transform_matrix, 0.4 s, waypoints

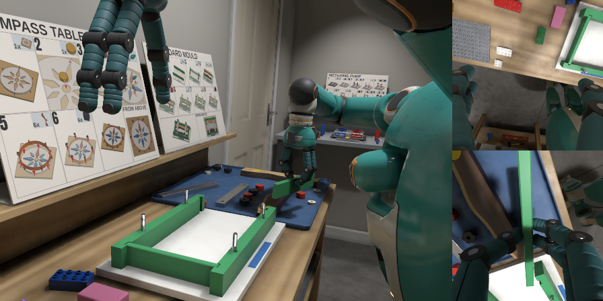R 298 -271 964, 0 -1 -100, -85 52 0, 5, tips 0 -12 144, 12 11 146, -12 11 146. L 470 337 1199, 0 0 -100, 0 -100 0, 126, tips 0 75 145, 12 -74 147, -12 -74 147. Base. Camera 298 702 1218, 19 -96 -19, -98 -20 5
right matrix: -0.523 -0.853 -0.002 0.298 -0.853 0.523 -0.007 -0.271 0.007 -0.002 -1.000 0.964; gripper: 0.005; thumb: 0.000 -0.012 0.144; index: 0.012 0.011 0.146; middle: -0.012 0.011 0.146
left matrix: 1.000 0.003 0.000 0.470 0.003 -1.000 0.000 0.337 0.000 0.000 -1.000 1.199; gripper: 0.126; thumb: 0.000 0.075 0.145; index: 0.012 -0.074 0.147; middle: -0.012 -0.074 0.147
base: 0.000 0.000 0.000

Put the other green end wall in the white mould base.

right matrix: -0.842 -0.539 -0.006 0.343 -0.539 0.842 0.001 -0.256 0.004 0.004 -1.000 0.995; gripper: 0.000; thumb: 0.000 0.017 0.126; index: 0.012 -0.014 0.133; middle: -0.012 -0.013 0.133
left matrix: 1.000 0.003 0.001 0.470 0.003 -1.000 -0.001 0.337 0.001 0.001 -1.000 1.199
